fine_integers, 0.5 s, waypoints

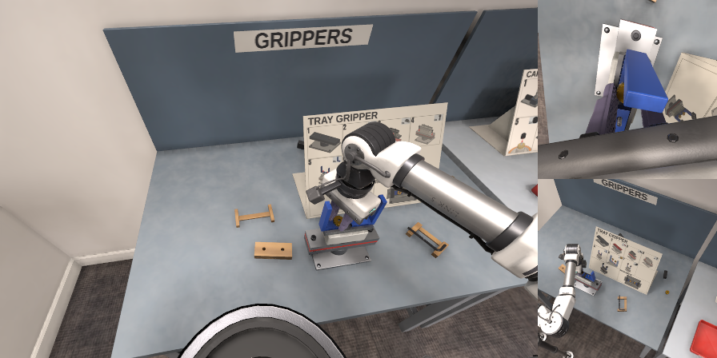R 549 -188 143, 0 1 -100, 86 51 1, 24. Base. Camera 249 -5 625, 67 -5 -74, -7 -100 0
54904,-18760,14264,-15483,-27335,-92,2424,0,0,0

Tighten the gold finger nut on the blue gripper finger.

54927,-18772,14263,-15889,-27054,-74,10,-5,9,-2
